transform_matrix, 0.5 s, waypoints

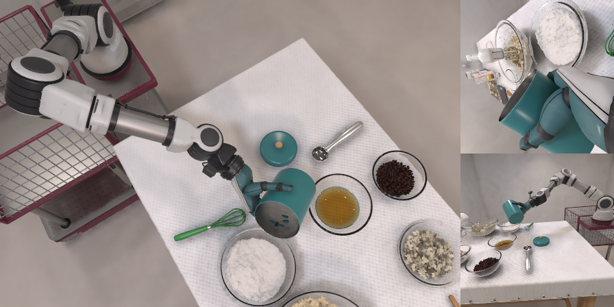R 443 -872 1068, 64 -76 13, -35 -44 -83, 96, tips 14 -6 124, 21 110 120, 3 108 125, -12 109 120. Camera 275 -1033 1975, 13 35 -93, 85 -52 -7
matrix: -0.685 -0.353 0.637 0.443 -0.481 -0.438 -0.760 -0.872 0.547 -0.827 0.131 1.068; gripper: 0.096; thumb: 0.014 -0.006 0.124; index: 0.021 0.110 0.120; middle: 0.003 0.108 0.125; ring: -0.012 0.109 0.120

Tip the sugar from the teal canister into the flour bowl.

matrix: -0.714 -0.329 0.618 0.425 -0.498 -0.383 -0.778 -0.887 0.493 -0.863 0.110 1.067; gripper: 0.084; thumb: 0.013 0.025 0.125; index: 0.021 0.095 0.124; middle: 0.005 0.089 0.126; ring: -0.012 0.099 0.123
